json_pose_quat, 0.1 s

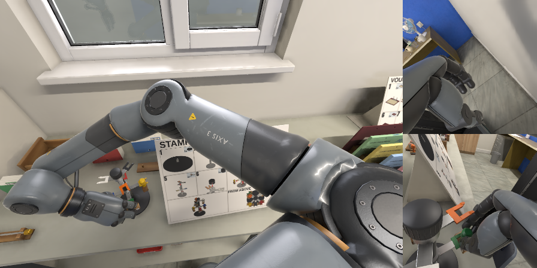R 402 52 115, 23 -30 -93, -79 -61 1, 11, tips 16 30 124, 25 59 126, 6 57 124, -14 43 56. L 378 446 262, 0 0 -100, 91 -42 0, 42, tips 16 -18 123, 26 -76 124, 6 -76 124, -13 -40 67. Base. Camera 120 -40 626, 61 -35 -72, -49 -87 0
{"right": {"position": [0.402, 0.052, 0.115], "rotation": [0.087, 0.881, -0.431, 0.173], "gripper": 0.011, "thumb": [0.016, 0.030, 0.124], "index": [0.025, 0.059, 0.126], "middle": [0.006, 0.057, 0.124], "ring": [-0.014, 0.043, 0.056]}, "left": {"position": [0.378, 0.446, 0.262], "rotation": [0.001, -0.843, -0.539, -0.001], "gripper": 0.042, "thumb": [0.016, -0.018, 0.123], "index": [0.026, -0.076, 0.124], "middle": [0.006, -0.076, 0.124], "ring": [-0.013, -0.040, 0.067]}, "base": [0.000, 0.000, 0.000]}

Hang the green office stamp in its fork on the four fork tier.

{"right": {"position": [0.404, 0.052, 0.115], "gripper": 0.000, "thumb": [0.019, 0.042, 0.121], "index": [0.024, 0.049, 0.122], "middle": [0.006, 0.056, 0.124], "ring": [-0.013, 0.042, 0.056]}, "left": {"position": [0.378, 0.445, 0.262], "index": [0.026, -0.077, 0.124]}}
